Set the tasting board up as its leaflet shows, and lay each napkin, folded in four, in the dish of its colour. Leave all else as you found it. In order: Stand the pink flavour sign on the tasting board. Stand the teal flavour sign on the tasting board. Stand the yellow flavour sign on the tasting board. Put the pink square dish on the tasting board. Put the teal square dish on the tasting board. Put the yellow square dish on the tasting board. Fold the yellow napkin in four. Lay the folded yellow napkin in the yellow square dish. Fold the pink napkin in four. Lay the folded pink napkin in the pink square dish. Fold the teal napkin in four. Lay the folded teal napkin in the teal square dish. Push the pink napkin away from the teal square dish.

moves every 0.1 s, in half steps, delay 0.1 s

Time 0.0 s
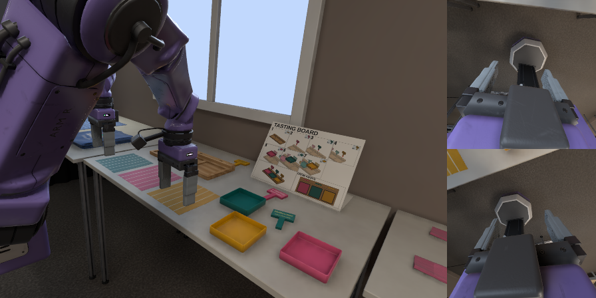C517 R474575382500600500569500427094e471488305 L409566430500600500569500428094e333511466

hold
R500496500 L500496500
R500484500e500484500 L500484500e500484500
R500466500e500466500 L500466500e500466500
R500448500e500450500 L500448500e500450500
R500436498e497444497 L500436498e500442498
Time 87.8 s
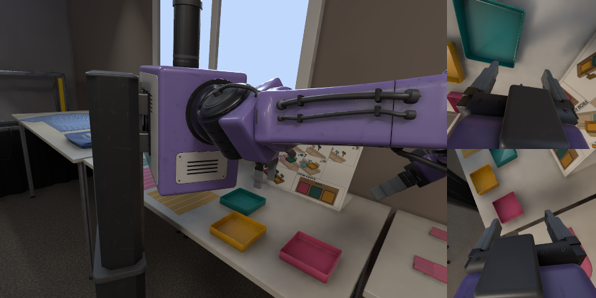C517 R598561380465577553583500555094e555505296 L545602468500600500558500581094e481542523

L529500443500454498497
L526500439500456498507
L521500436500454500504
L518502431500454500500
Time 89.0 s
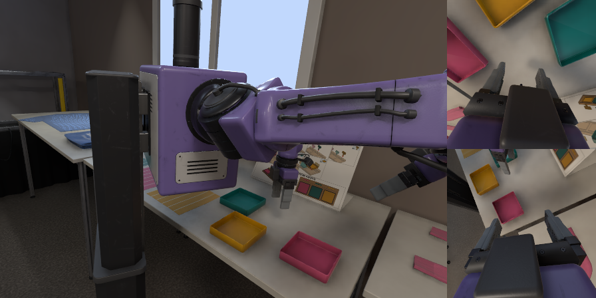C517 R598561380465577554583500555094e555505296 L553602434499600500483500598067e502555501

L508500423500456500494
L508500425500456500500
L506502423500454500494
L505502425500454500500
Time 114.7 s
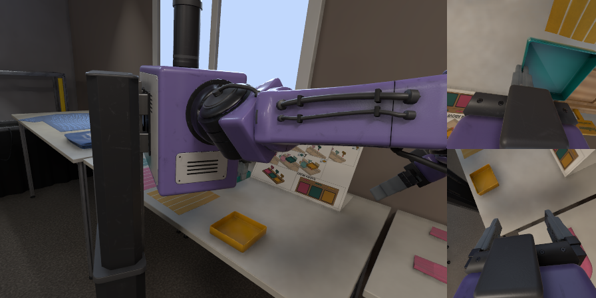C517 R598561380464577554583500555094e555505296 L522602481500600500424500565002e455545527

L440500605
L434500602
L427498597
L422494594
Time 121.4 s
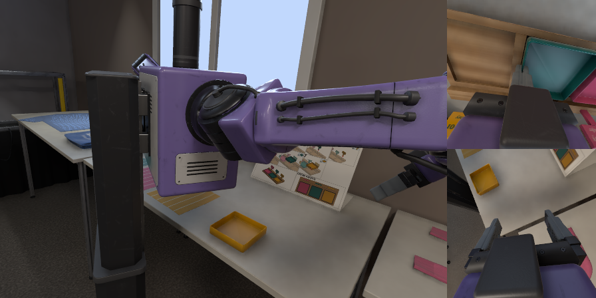C517 R598561380465577554583500555094e555506296 L468614550499600499424500565002e416502517

L501500504
L500504502
L502506500
L502506498
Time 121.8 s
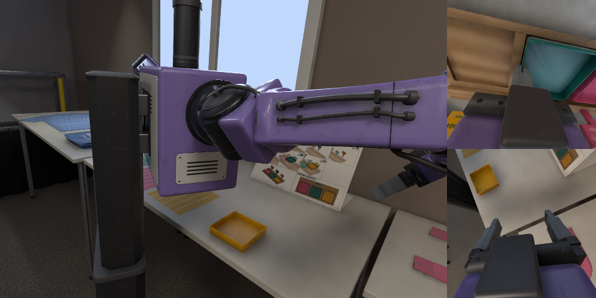C517 R598561380464577553583500555094e555506296 L468614550500600500424500565002e416502517

L502506498
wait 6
L500506500
hold
L500508500498502500500
hold
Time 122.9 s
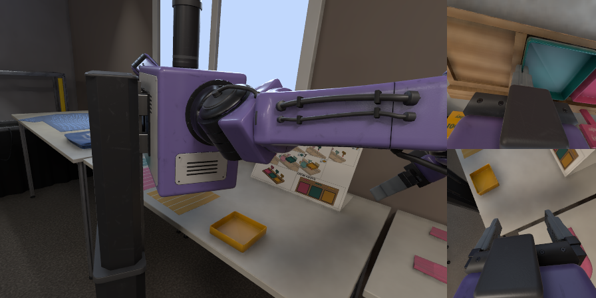C517 R598561380465577554583500555094e555506296 L468614550501600501424500565002e416502517

L500508498500500500500
L500510498
L500510498500500500500
hold
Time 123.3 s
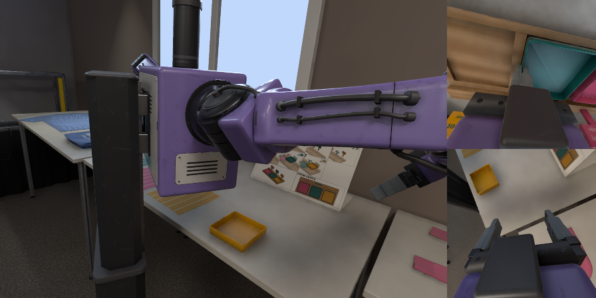C517 R598561380465577554583500555094e555506296 L468614550502600502424500565002e415502517

L500508498
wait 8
L498510498
hold
hold
hold
hold
hold
L498508498
L498506498
hold
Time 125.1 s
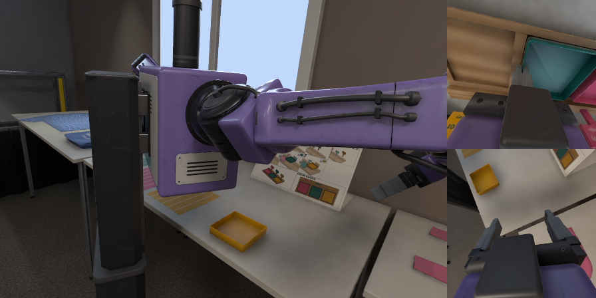C517 R598561380465577554583500555094e555506296 L468615550502600503424500565002e415502517

L498504498
hold
L500502498
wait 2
L500504498498500500520
hold
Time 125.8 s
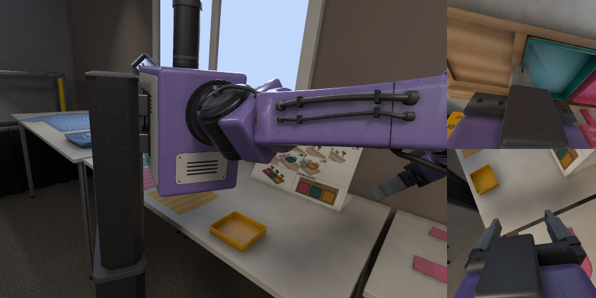C517 R598561380465577554583500555094e555506296 L468615550502600502424500565002e415502517

hold
hold
hold
hold
L498490500e502490500
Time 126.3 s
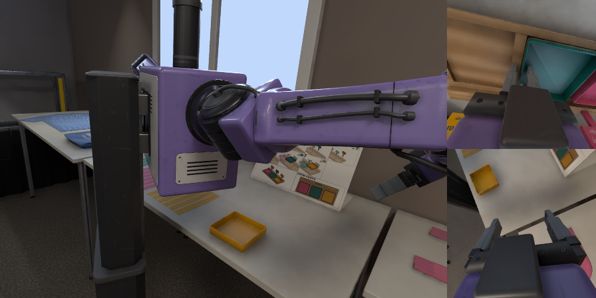C517 R598561380465577554583500555094e555506296 L468615550502600502424500565022e415502517

L498480500e501484496
L500462502498500502500
L503448497
L515436483498500502500
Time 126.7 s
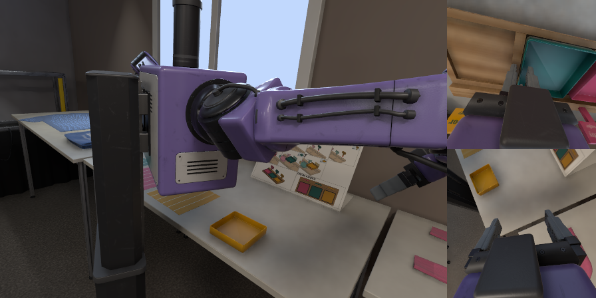C517 R598561380465577553583500555094e555505296 L468611550501600501424500565022e415500516

L531436463498500502500
L553454442
L569476428e512500510
L577494418e521512520
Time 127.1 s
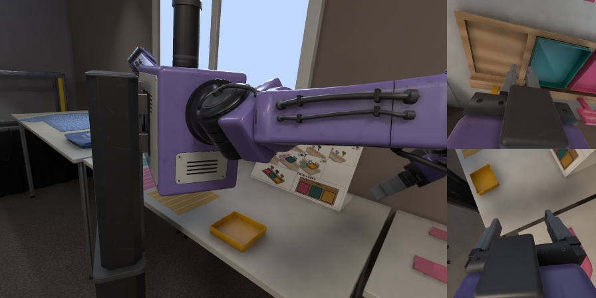C517 R598561380465577554583500555094e555505296 L474601543500600501424499565022e413496513

L578500416e526522527
L580504414498498500500e527536531
L580504414e532548536
L577502412e534554536
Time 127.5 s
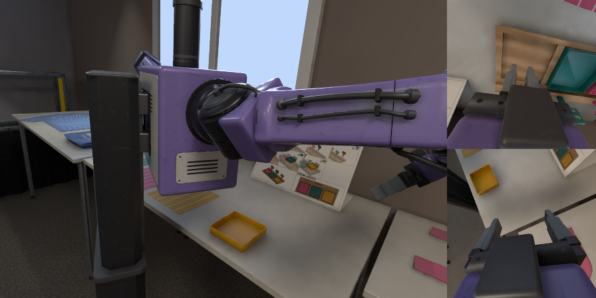C517 R598561380465577553583500555094e555505296 L487601529499600500424499565022e417499517

L575498408e538560535
L575496408500498500500e542570536
L577494408e550584534
L577496410e560596532
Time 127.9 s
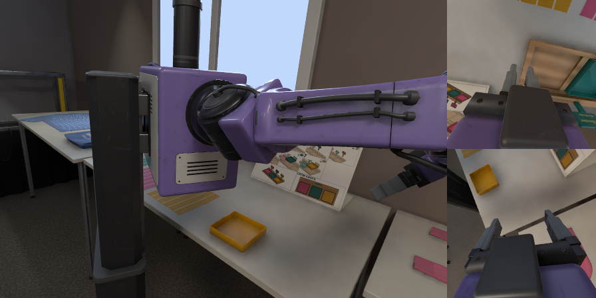C517 R598561380465577554583500555094e555506296 L500601513499600500423499564022e424510523

L572502407e567602529
L564500405
L556498398
L547498392
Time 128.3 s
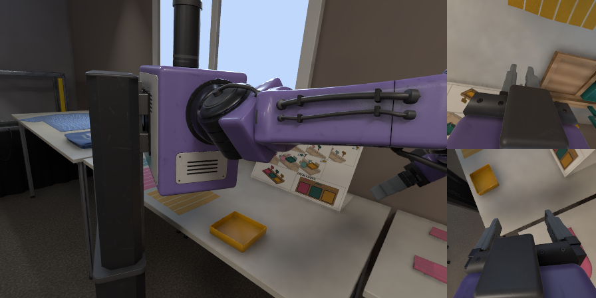C517 R598561380465577554583500555094e555505296 L511601499499600500423499564022e435526528

L544500388
L542502389
L544504390
L547502392
